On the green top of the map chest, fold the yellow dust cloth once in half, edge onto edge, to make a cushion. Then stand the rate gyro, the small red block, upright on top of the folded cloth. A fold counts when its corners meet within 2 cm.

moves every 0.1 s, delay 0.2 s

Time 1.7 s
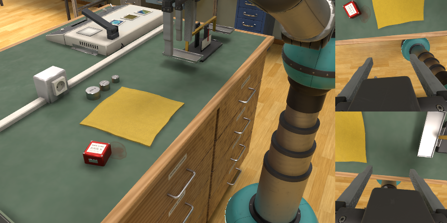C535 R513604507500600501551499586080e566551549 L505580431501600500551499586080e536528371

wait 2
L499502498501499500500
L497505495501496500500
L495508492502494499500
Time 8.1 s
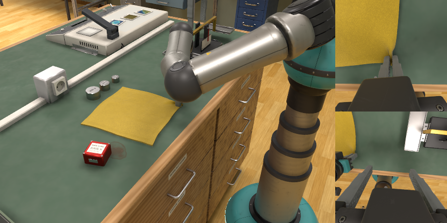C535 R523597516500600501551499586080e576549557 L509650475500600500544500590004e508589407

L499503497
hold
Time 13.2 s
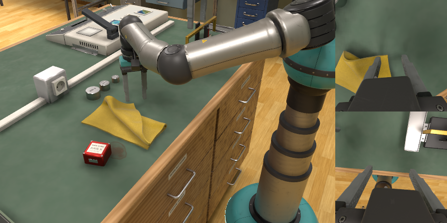C535 R522597516500600501551499586080e576549557 L473645478500600500597500525044e504584417

L495500496
L490500493
L490500493
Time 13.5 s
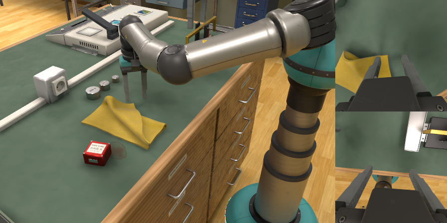C535 R522597516500600501551499586080e576549557 L474645478500600500597500525044e504584417

L492500495
L495500497
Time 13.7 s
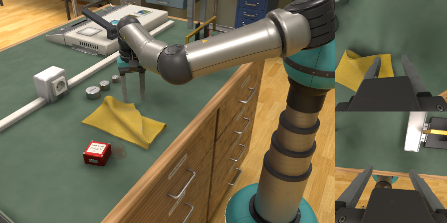C535 R522597516500600501551499586080e576549557 L471645476500600500597500525044e504583417

hold
hold
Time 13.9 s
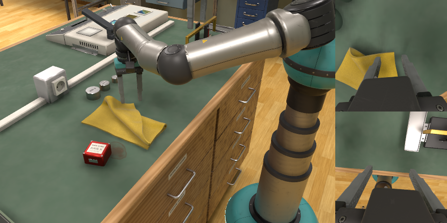C535 R522597516500600501551499586080e576549557 L470645475500600500597500525044e504583416

hold
L500501500500500500478
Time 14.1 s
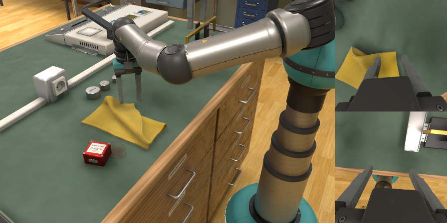C535 R522597516500600501551499586080e576549557 L469645475500600500597500525044e504583416

L500503500
L500505499
L500506499
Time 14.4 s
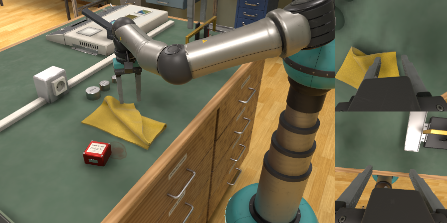C535 R522597516500600501551499586080e576549557 L469646475500600500597500525039e504583416

L500506499
L500506500
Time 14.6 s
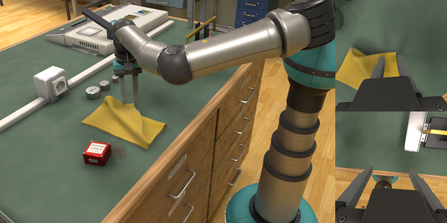C535 R522597516500600501551499586080e576549557 L469647474500600500597500525022e504584416

L499506500
L499506500
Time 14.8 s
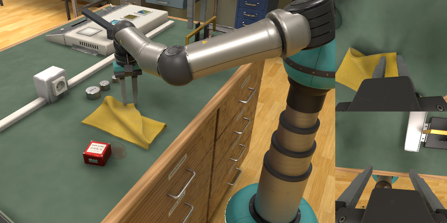C535 R522597516500600501551499586080e576549557 L469648474500600500597500525022e504584416

L500505500
L500500500
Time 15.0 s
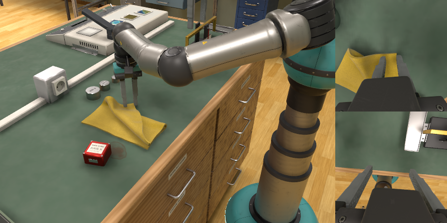C535 R522597516500600501551499586080e576549557 L469649474500600500597500525022e505585417

hold
hold
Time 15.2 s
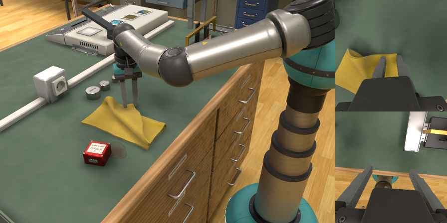C535 R523597516500600501551499586080e576549557 L469650474500600500597500525022e505585417

hold
hold
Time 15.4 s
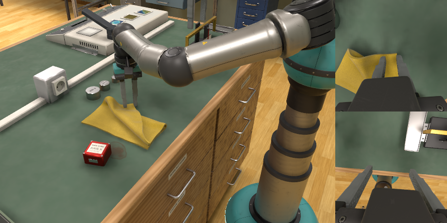C535 R523597516500600501551499586080e576549557 L469650474500600500597500525022e505585417

hold
L500501500500500500496
hold
L499502500500500500491
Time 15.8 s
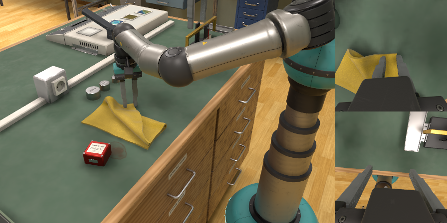C535 R523597516500600501551499586080e576549557 L469650474500600500597500525022e505585417

L498502499
L498503499500500499495
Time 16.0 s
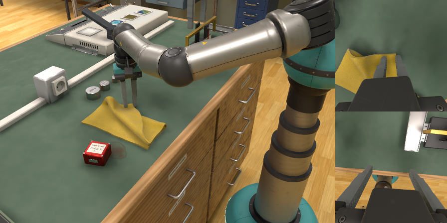C535 R522597516500600501551499586080e576549557 L469650474500600500597500525014e505585417

L496503499500500500495
L495503499
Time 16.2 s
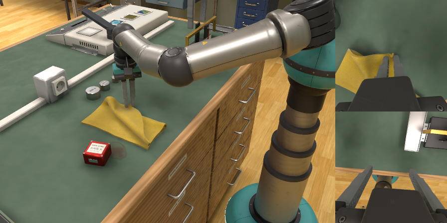C535 R523597516500600501551499586080e576549557 L468650474500600500597500525005e505585417

L496503498
hold
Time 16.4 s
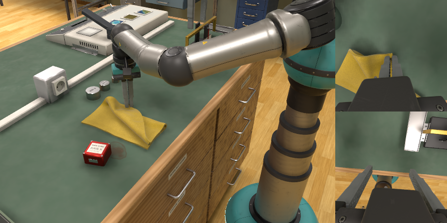C535 R523597516500600501551499586080e576549557 L468650474500600500597500525003e505585417

hold
L494490495501497501500
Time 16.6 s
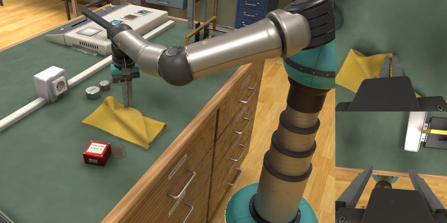C535 R523597516500600501551499586080e576549557 L467650474500600500597500525003e505585417

L489478490502493503500
L482470486504490505500
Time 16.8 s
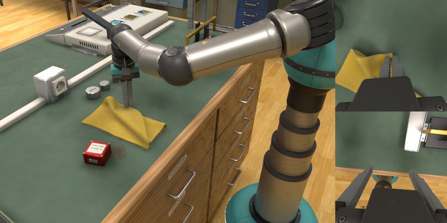C535 R523597516500600501551499586080e576549557 L467649474500600501597500525003e505585417

L476471480504489505500
L470478475504490504500
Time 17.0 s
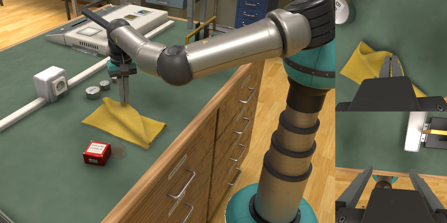C535 R522597516500600500551499586080e576549557 L464644471496600503595503531003e504583415

L466487473504490504500
L465498472504490505500
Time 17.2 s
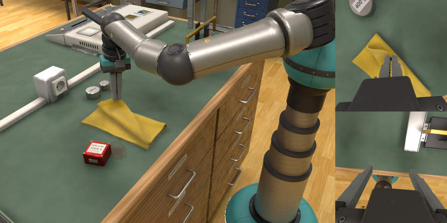C535 R523597516500600500551499586080e576549557 L458637467492600505592505539003e504580411

L466506472504489505500
L472514477503491504500
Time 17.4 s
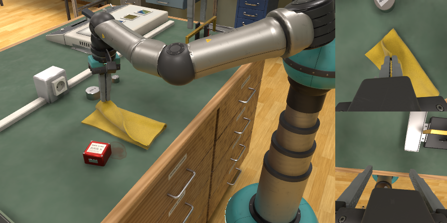C535 R522597516500600501551499586080e576549557 L450635461489599508588506546003e504579408

L480517483502494503500
L490511492501497502500
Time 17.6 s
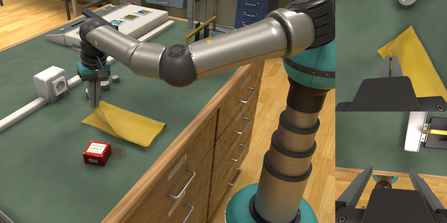C535 R522597516500600501551499586080e576549557 L443637455485598510584507554003e505579407

hold
hold
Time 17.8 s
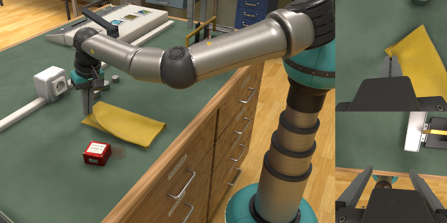C535 R522597516500600501551499586080e576549557 L439641451483598510582508557003e505580407

hold
hold
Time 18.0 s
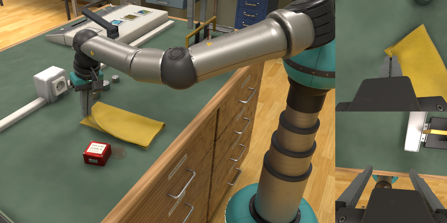C535 R522597516500600501551499586080e576549557 L439641452483598511582508557003e505581407

L499502500503501500500
L498504501506501500500
L498504500508501500500
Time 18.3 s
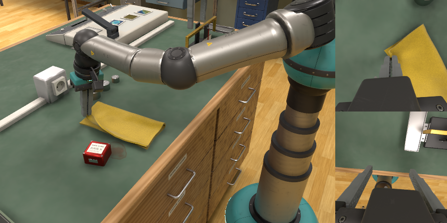C535 R522597516500600501551499586080e576549557 L439641452482598511582509557003e505581407

L499504500508502500500
L499504500508502500500
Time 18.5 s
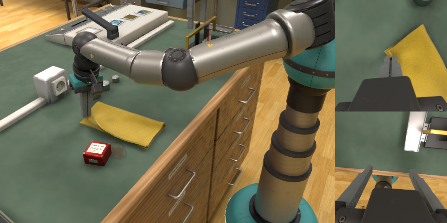C535 R522597516500600501551499586080e576549557 L438642452483597515582506556003e505581406

L498504500508501500500
L498504500508501500500
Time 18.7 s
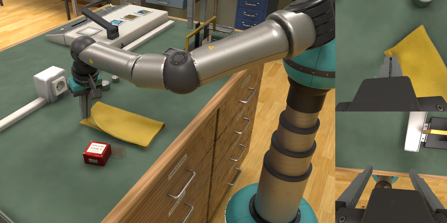C535 R522597516500600501551499586080e576549557 L438643452483596521583502555003e506582404

L498504501508502500500
L499504500507502499500
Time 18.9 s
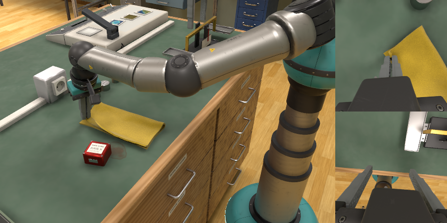C535 R522597516500600501551499586080e576549557 L438644452484595527584499555003e507583403

L499504500507502500500
L499504500507501500500
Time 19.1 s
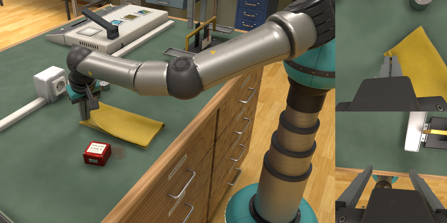C535 R522597516500600501551499586080e576549557 L437645452484593533585495553003e507584402

L498503500506501500513
L499501501504501500500
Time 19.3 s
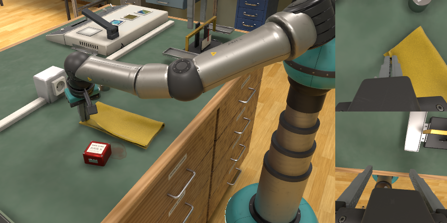C535 R522597516500600500551499586080e576549557 L437646452485591538585492552003e508585402

hold
L500500499
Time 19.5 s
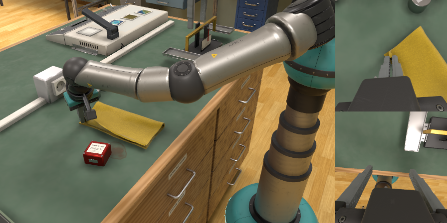C535 R522597516500600501551499586080e576549557 L437646452485589543586490551009e508586401

L499499499500500500507
L497494494
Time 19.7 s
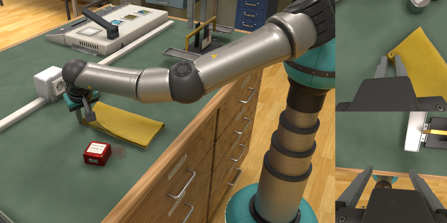C535 R522597516500600501551499586080e576549557 L437646452486589544586489550016e508586401

L494488489500500500509
L493484487
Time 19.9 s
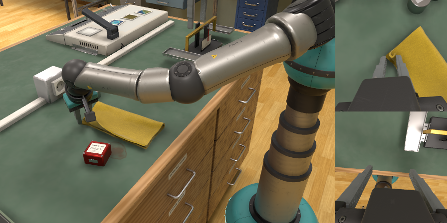C535 R522597516500600501551499586080e576549557 L436646452486589544586489550023e508586401

L495482488500499499516
L500478490498496498500
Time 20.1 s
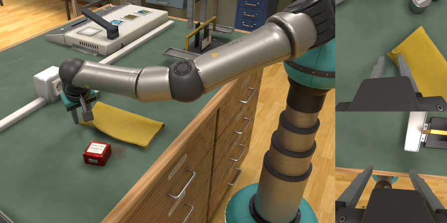C535 R522597516500600501551499586080e576549557 L435644449486589544586489550032e508585401

L507478489496492497516e503485481
L516487477491484493500e507487475
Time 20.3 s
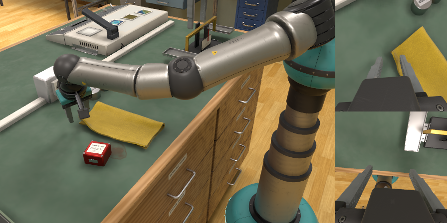C535 R522597516500600501551499586080e576549557 L434640447486589544586489551041e507583401

L521497464488476490511
L524503458487473488500
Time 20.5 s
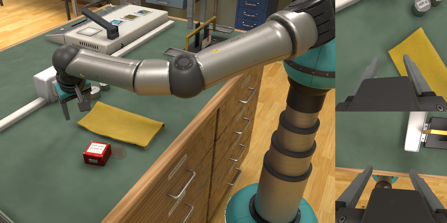C535 R522597516500600500551499586080e576549557 L435635444485590540582489556056e508579397

L524504456487472488511
L523503458487473488500
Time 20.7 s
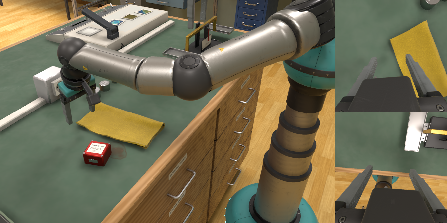C535 R522597516500600500551499586080e576549557 L440634437486595529570489571065e510578391

L522502462488476489504
L517501472491482492500
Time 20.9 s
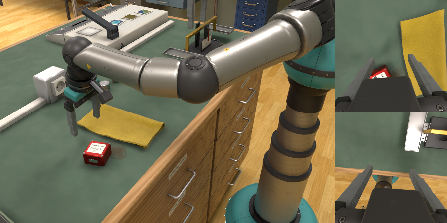C535 R522597516500600500551499586080e576549557 L445635427489598517552491585076e512576386

L512501482494488495500
L506501491497494497500
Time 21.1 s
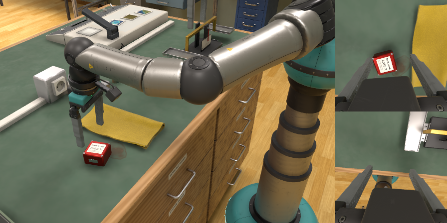C535 R522597516500600500551499586080e576549557 L450635418495600506535496594080e513575384

hold
L500500500
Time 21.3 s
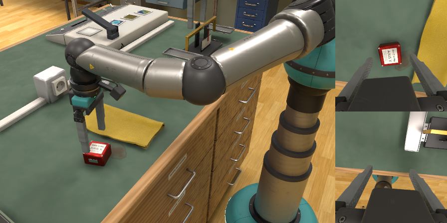C535 R522597516500600501551499586080e576549557 L453635414499600501526500597080e514575383

L500500500500500500500
L500501500
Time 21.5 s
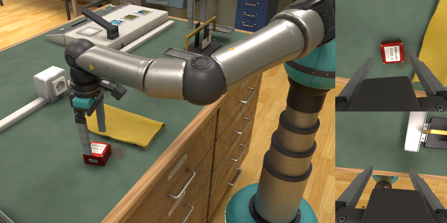C535 R522597516500600501551499586080e576549557 L453636413500600500524500597080e514575383

L499508502
L498516503500501500500
L499520502
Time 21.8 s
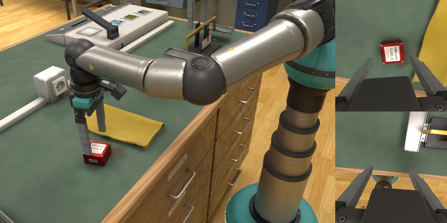C535 R522597516500600501551499586080e576549557 L453636413500600500524500597080e514575383

L500521501
L500519501
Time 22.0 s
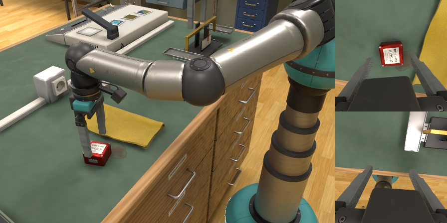C535 R522597516500600501551499586080e576549557 L453639414500600500524500597080e514576384

L499515500
L500509500
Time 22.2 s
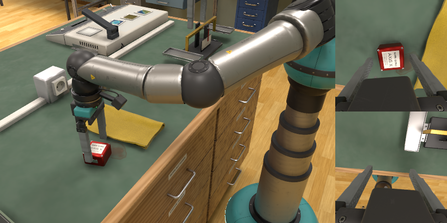C535 R522597516500600501551499586080e576549557 L453644414500600500525500597080e514578385

hold
hold
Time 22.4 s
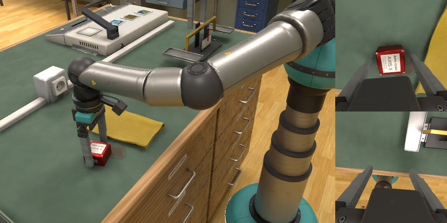C535 R522597516500600501551499586080e576549557 L453647414500600500525500597080e514579385

L500499500500500500466
hold
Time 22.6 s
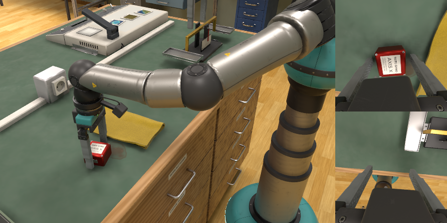C535 R522597516500600501551499586080e576549557 L453648414500600500525500597080e514579385

hold
L500500500
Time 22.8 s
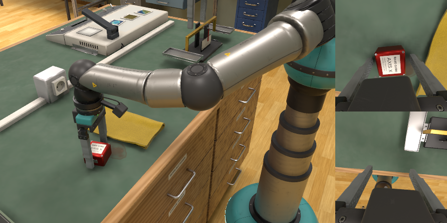C535 R522597516500600501551499586080e576549557 L453648414500600500525500597075e514579385

hold
hold
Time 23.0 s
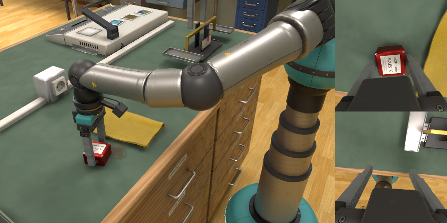C535 R522597516500600501551499586080e576549557 L453648414500600500525500597057e514579385

hold
hold
